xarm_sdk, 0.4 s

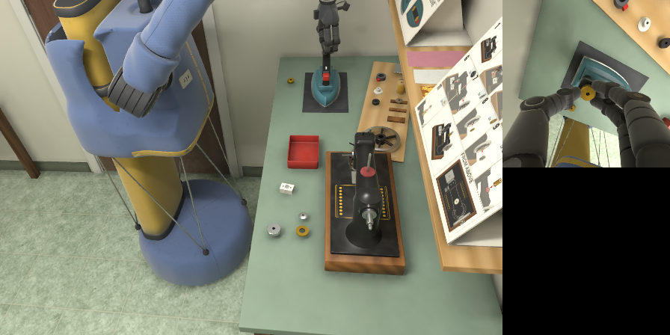R 592 297 936, 0 0 -100, 45 -89 0, 16, tips 0 -20 176, 15 19 177, -15 18 177. Base. Camera 702 -1211 1801, -21 68 -70, 97 21 -9
arm.set_servo_cartesian([592.3, 296.9, 936.1, 179.9, 0.0, 26.9])
arm.set_gripper_position(87)
arm.move_thumb(0.0, -20.0, 175.7)
arm.move_index(15.2, 18.6, 177.2)
arm.move_middle(-15.2, 17.7, 177.4)
base.move(0.0, 0.0, 0.0)

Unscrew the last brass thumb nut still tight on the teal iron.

arm.set_servo_cartesian([591.1, 295.6, 936.1, 179.9, 0.1, 66.8])
arm.set_gripper_position(4)
arm.move_thumb(0.0, -6.0, 169.7)
arm.move_index(15.2, 7.6, 173.2)
arm.move_middle(-15.2, 7.7, 174.4)
base.move(0.0, 0.1, 0.0)
